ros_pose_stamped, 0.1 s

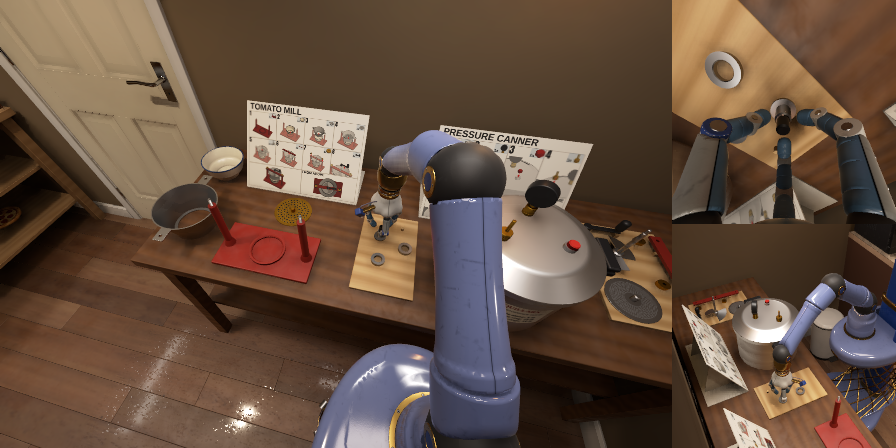R 570 147 59, 0 0 -100, 98 19 0, 36, tips 0 -26 147, 22 13 147, -22 13 147. Base. Camera 15 168 734, 62 14 -78, 22 -98 0
pose: {position: {x: 0.5701, y: 0.1467, z: 0.0587}, orientation: {x: 0.637, y: 0.771, z: -0.001, w: 0.003}}
gripper: {position: 0.0356}
thumb: {thumb_x: 0.0000, thumb_y: -0.0260, thumb_z: 0.1469}
index: {index_x: 0.0222, index_y: 0.0128, index_z: 0.1465}
middle: {middle_x: -0.0221, middle_y: 0.0133, middle_z: 0.1467}
base: {forward: 0.0000, left: 0.0000, turn_left: 0.000}

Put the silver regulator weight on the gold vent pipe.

pose: {position: {x: 0.5702, y: 0.1468, z: 0.0544}, orientation: {x: 0.637, y: 0.771, z: 0.000, w: 0.003}}
gripper: {position: 0.0362}
thumb: {thumb_x: 0.0000, thumb_y: -0.0258, thumb_z: 0.1469}
index: {index_x: 0.0228, index_y: 0.0123, index_z: 0.1465}
middle: {middle_x: -0.0219, middle_y: 0.0135, middle_z: 0.1467}
base: {forward: 0.0000, left: -0.0001, turn_left: 0.000}
